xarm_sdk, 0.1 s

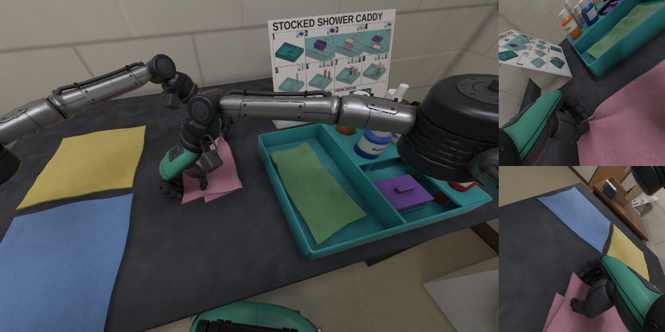R 403 183 17, 3 -8 -100, -35 93 -8, 43, tips 15 19 124, 21 78 126, 4 75 125, -13 76 122, -28 79 109. L 608 150 28, 0 -1 -100, -35 94 -1, 3, tips 16 -39 124, 22 -57 125, 4 -57 126, -12 -51 122, -28 -53 109. Base. Head 6 37. Camera 179 9 389, 64 8 -76, 10 -100 -2
right.set_servo_cartesian([403.5, 182.9, 17.3, -175.3, 0.2, -159.5])
right.set_gripper_position(381)
right.move_thumb(14.9, 18.6, 124.1)
right.move_index(20.7, 77.9, 125.5)
right.move_middle(4.0, 75.5, 125.3)
right.move_ring(-12.8, 76.2, 122.1)
right.move_little(-27.6, 78.8, 109.4)
left.set_servo_cartesian([607.7, 150.4, 28.1, -179.3, 0.0, -159.8])
left.set_gripper_position(28)
left.move_thumb(16.0, -38.6, 123.5)
left.move_index(21.7, -56.7, 125.4)
left.move_middle(3.7, -56.9, 125.6)
left.move_ring(-12.4, -50.6, 122.1)
left.move_little(-27.8, -52.7, 109.4)
base.move(0.0, 0.0, 0.0)
head.move(5.7, 37.3)

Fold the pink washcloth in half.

right.set_servo_cartesian([406.5, 175.2, 15.4, -175.0, 0.1, -159.5])
right.set_gripper_position(321)
right.move_thumb(14.9, 22.1, 124.1)
right.move_index(20.6, 73.1, 125.5)
right.move_middle(4.0, 70.6, 125.3)
right.move_ring(-12.8, 70.3, 122.1)
right.move_little(-27.6, 74.9, 109.4)
left.set_servo_cartesian([607.8, 150.3, 27.4, -179.4, 0.0, -159.8])
left.set_gripper_position(0)
left.move_thumb(16.8, -53.1, 118.2)
left.move_index(20.2, -47.5, 122.2)
left.move_middle(4.2, -51.9, 123.0)
left.move_ring(-12.4, -50.4, 122.1)
base.move(0.2, 0.0, 0.0)
head.move(5.6, 37.3)
